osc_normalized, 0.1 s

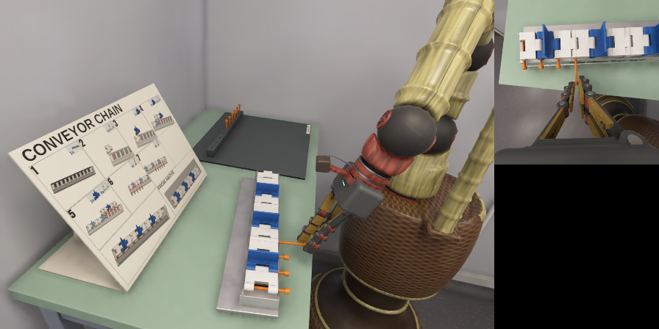R 297 456 58, 36 9 -93, 23 -97 0, 8. Camera 310 915 485, 24 -83 -51, -95 -32 6

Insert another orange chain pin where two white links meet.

[0.017, 0.003, -0.003, 0.000, 0.000, 0.000, 1.00]
